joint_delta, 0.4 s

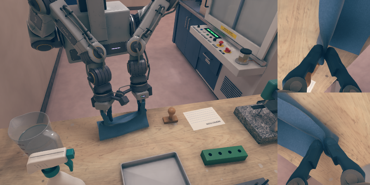R joints 142 -12 32 111 21 -16 -33, 388 -52 82, 27 0 -96, 80 -56 23, 3. L joints 134 4 43 115 39 -9 -79, 384 82 83, 28 0 -96, -96 3 -28, 3. Torso joints 497. Base. Camera 856 -113 602, -71 28 -64, 36 93 1

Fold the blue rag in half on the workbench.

R441473594636645735618502 L463427507652532746673501
